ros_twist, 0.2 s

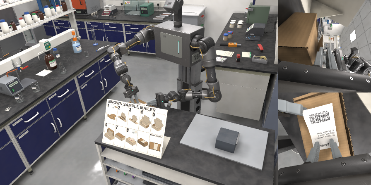R 521 -27 974, -4 37 -93, 100 3 -3, 30. L 479 68 990, 91 -41 -1, -7 -16 98, 10. Base. Camera 1415 1117 1995, -53 -65 -54, -73 68 -9

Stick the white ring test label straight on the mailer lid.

right_twist: {linear: {x: 0.000, y: 0.000, z: 0.000}, angular: {x: 0.00, y: 0.00, z: 0.00}}
right_gripper: {position: 0.030}
left_twist: {linear: {x: -0.022, y: 0.009, z: 0.001}, angular: {x: 0.00, y: 0.00, z: 0.00}}
left_gripper: {position: 0.010}
cmd_vel: {linear: {x: 0.000, y: 0.000}, angular: {z: 0.00}}
